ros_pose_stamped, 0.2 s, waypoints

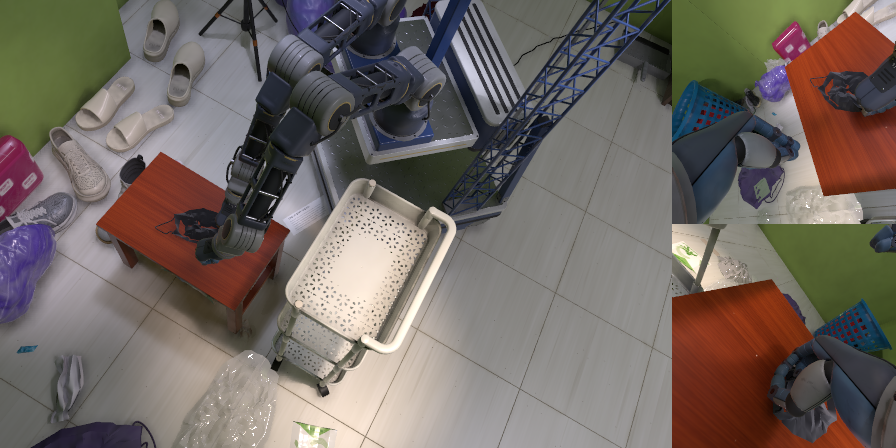R 680 253 366, 0 0 -100, 70 72 0, 0, tips 15 29 90, 17 39 91, 5 38 54, -8 36 48. L 740 388 530, -20 7 -98, -91 36 21, 0, tips 13 -39 104, 21 -42 106, 5 -40 104, -8 -34 54. Camera 794 878 1842, -25 -35 -90, -95 28 16
right_pose: {position: {x: 0.6802, y: 0.2531, z: 0.3660}, orientation: {x: 0.375, y: 0.927, z: 0.000, w: 0.001}}
right_gripper: {position: 0.0000}
right_thumb: {thumb_x: 0.0146, thumb_y: 0.0290, thumb_z: 0.0903}
right_index: {index_x: 0.0168, index_y: 0.0389, index_z: 0.0906}
right_middle: {middle_x: 0.0053, middle_y: 0.0378, middle_z: 0.0540}
right_ring: {ring_x: -0.0083, ring_y: 0.0357, ring_z: 0.0479}
left_pose: {position: {x: 0.7395, y: 0.3879, z: 0.5305}, orientation: {x: 0.561, y: -0.821, z: -0.086, w: 0.064}}
left_gripper: {position: 0.0000}
left_thumb: {thumb_x: 0.0132, thumb_y: -0.0388, thumb_z: 0.1042}
left_index: {index_x: 0.0206, index_y: -0.0424, index_z: 0.1057}
left_middle: {middle_x: 0.0049, middle_y: -0.0401, middle_z: 0.1044}
left_ring: {ring_x: -0.0085, ring_y: -0.0344, ring_z: 0.0537}

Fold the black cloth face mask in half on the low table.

right_pose: {position: {x: 0.6780, y: 0.2535, z: 0.3605}, orientation: {x: 0.379, y: 0.925, z: 0.000, w: 0.000}}
right_thumb: {thumb_x: 0.0154, thumb_y: 0.0336, thumb_z: 0.0883}
right_index: {index_x: 0.0170, index_y: 0.0357, index_z: 0.0882}
right_middle: {middle_x: 0.0053, middle_y: 0.0378, middle_z: 0.0539}
right_ring: {ring_x: -0.0083, ring_y: 0.0349, ring_z: 0.0486}
left_gripper: {position: 0.0006}
left_thumb: {thumb_x: 0.0130, thumb_y: -0.0422, thumb_z: 0.1031}
left_index: {index_x: 0.0194, index_y: -0.0397, index_z: 0.1047}
left_middle: {middle_x: 0.0049, middle_y: -0.0390, middle_z: 0.1038}
left_ring: {ring_x: -0.0084, ring_y: -0.0344, ring_z: 0.0538}
